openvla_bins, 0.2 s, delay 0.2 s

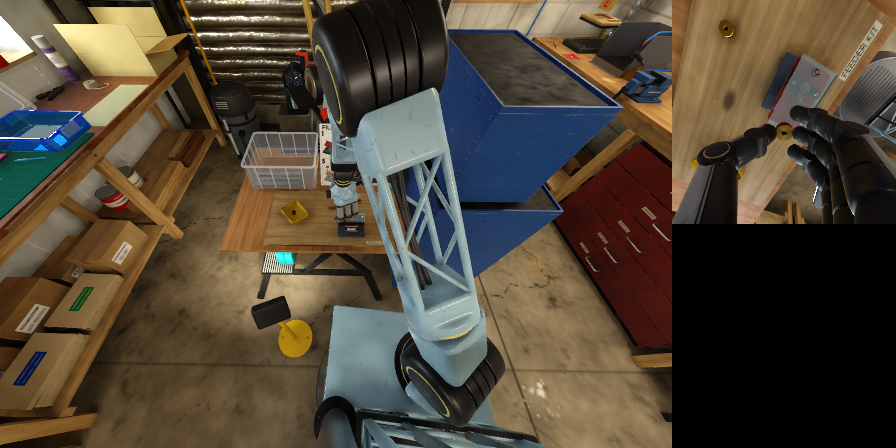R 24 -49 936, 0 57 82, 40 75 -52, 20, tips 0 -22 176, 30 16 177, 0 21 178, -30 17 177. Camera 871, 0 -57 -82

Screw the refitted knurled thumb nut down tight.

128 128 128 128 128 128 50 128 124 128 128 132 128 128 131 128 128 132 128
